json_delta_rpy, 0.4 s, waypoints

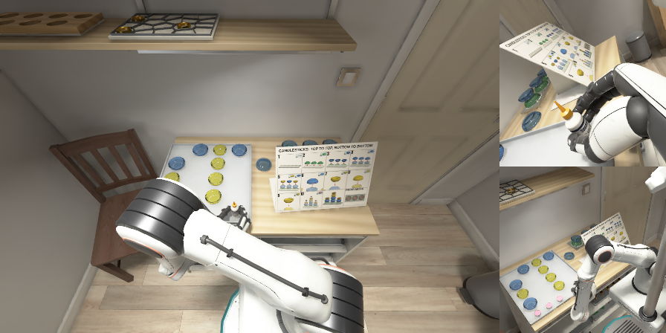R 408 219 65, 92 -16 -36, -18 -98 0, 28, tips 21 41 177, 34 90 178, 9 91 178, -14 59 84, -30 57 76. Base. Head 0 50. Camera 17 159 828, 64 0 -77, 0 -100 0

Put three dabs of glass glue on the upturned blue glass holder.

{"arm": {"position": {"x": 2.8, "y": -2.4, "z": 42.5}, "rotation": {"roll": 2.9, "pitch": -2.4, "yaw": -2.4}, "grip": 0.10, "thumb": {"thumb_x": 0.2, "thumb_y": 6.3, "thumb_z": -1.4}, "index": {"index_x": -0.4, "index_y": -2.2, "index_z": -0.6}, "middle": {"middle_x": -0.1, "middle_y": -2.2, "middle_z": -0.6}, "ring": {"ring_x": -0.1, "ring_y": 0.1, "ring_z": -0.1}, "little": {"little_x": 0.5, "little_y": -0.1, "little_z": 0.0}}, "base": {"forward": 0.1, "left": 0.0, "turn_left": 0.0}}
